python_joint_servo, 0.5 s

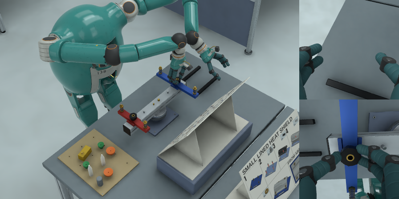R joints 117 1 -77 44 -79 91 -29, 465 181 157, 0 0 -100, 10 -100 0, 23, tips 0 -20 145, 12 19 146, -12 21 146. L joints 67 92 -69 119 -142 59 -4, 541 429 101, 70 26 -67, 35 -94 -1, 90, tips 0 54 146, 12 -53 147, -12 -53 146. Torso joints 470. Base. Camera 1474 -881 1560, -52 45 -73, 68 74 -3
right.servo_j([2.039, 0.022, -1.338, 0.772, -1.375, 1.597, -0.498])
right.gripper.move(0.023)
right.move_thumb(0.000, -0.020, 0.145)
right.move_index(0.012, 0.019, 0.146)
right.move_middle(-0.012, 0.021, 0.146)
left.servo_j([1.175, 1.610, -1.208, 2.071, -2.487, 1.026, -0.062])
left.gripper.move(0.090)
left.move_thumb(0.000, 0.054, 0.146)
left.move_index(0.012, -0.053, 0.147)
left.move_middle(-0.012, -0.053, 0.146)
torso.move(0.470)
base.move(0.000, 0.000, 0.000)

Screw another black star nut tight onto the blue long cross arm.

right.servo_j([2.059, 0.022, -1.379, 0.762, -1.326, 1.584, 0.530])
right.gripper.move(0.008)
right.move_thumb(0.000, 0.017, 0.123)
right.move_index(0.012, -0.008, 0.133)
right.move_middle(-0.012, -0.009, 0.132)
left.servo_j([1.174, 1.612, -1.208, 2.072, -2.487, 1.026, -0.061])
left.move_middle(-0.012, -0.053, 0.147)
